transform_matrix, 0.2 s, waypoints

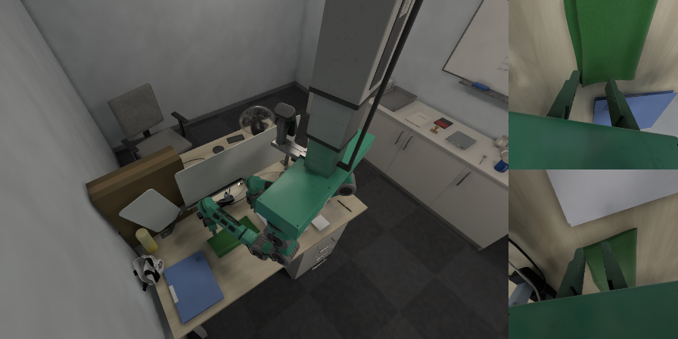R 343 22 832, -10 13 -99, -95 27 14, 28. L 421 296 828, -17 8 -98, -86 48 19, 44. Base. Camera -231 664 2219, 44 -49 -75, -76 -65 -1
right matrix: -0.283 -0.953 -0.105 0.343 -0.954 0.270 0.127 0.022 -0.093 0.136 -0.986 0.832; gripper: 0.028
left matrix: -0.487 -0.857 -0.167 0.421 -0.873 0.480 0.082 0.296 0.010 0.186 -0.983 0.828; gripper: 0.044
base: 0.000 0.000 0.000

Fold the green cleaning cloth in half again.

right matrix: -0.311 -0.949 -0.054 0.309 -0.939 0.298 0.169 -0.010 -0.145 0.103 -0.984 0.850
left matrix: -0.625 -0.766 -0.153 0.403 -0.781 0.617 0.096 0.279 0.021 0.180 -0.983 0.844
